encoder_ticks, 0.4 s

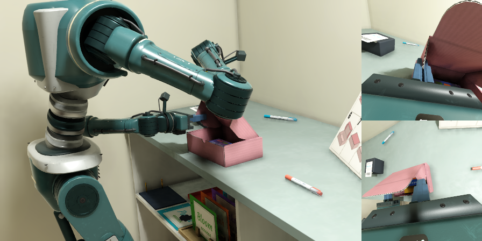R joints 52 48 -64 130 40 -75 73, 448 -113 1004, 56 28 -78, 11 -96 -27, 0. L joints -5 17 -43 107 -74 -52 87, 461 117 913, 99 11 -7, 11 -99 4, 2. Torso joints 463. Base. Camera -320 -1356 1338, 42 87 -25, 89 -45 -8
2641,2596,1318,3523,2504,1192,2878,0,1996,2240,1559,3265,1204,1462,3035,2,463,0,0,2048

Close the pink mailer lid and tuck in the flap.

2727,2561,1374,3402,2812,1137,2766,0,1996,2240,1559,3265,1205,1461,3035,0,463,0,0,2048
